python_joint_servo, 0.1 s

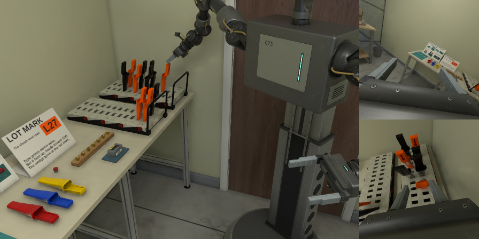R joints 28 120 -131 95 43 -13 -44, 18 -864 263, 38 -64 -67, -86 -51 0, 53. L joints -13 37 29 133 -45 -4 -111, 468 337 336, 84 -53 -7, -52 -84 16, 110. Torso joints 837. Base. Camera 1074 658 871, -51 -71 -49, -80 60 -4
right.servo_j([0.484, 2.101, -2.288, 1.658, 0.751, -0.224, -0.764])
right.gripper.move(0.053)
left.servo_j([-0.231, 0.654, 0.505, 2.321, -0.790, -0.077, -1.933])
left.gripper.move(0.110)
torso.move(0.837)
base.move(0.000, 0.000, 0.000)

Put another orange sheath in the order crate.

right.servo_j([0.490, 2.085, -2.291, 1.636, 0.734, -0.228, -0.740])
left.servo_j([-0.231, 0.653, 0.506, 2.319, -0.790, -0.076, -1.934])
